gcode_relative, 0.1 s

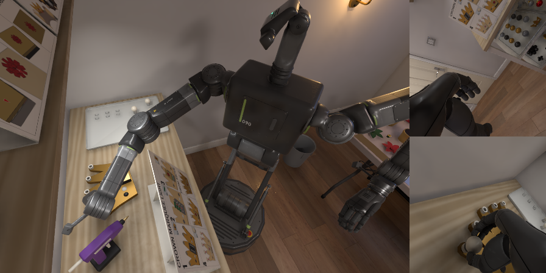R 565 -400 63, 0 0 -100, -18 -98 0, 28, tips 16 23 124, 24 66 125, 7 66 126, -10 42 56, -22 41 52. L 114 435 162, 35 27 -89, -77 63 -11, 60, tips 15 -9 124, 21 -84 125, 4 -84 125, -12 -85 122, -27 -84 111. Base. Camera 632 90 896, -58 -31 -75, -53 85 5

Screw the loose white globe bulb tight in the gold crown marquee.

T1 G91 G1 X0.0 Y0.0 Z0.0 A0.4 B0.0 C2.1 S29.3
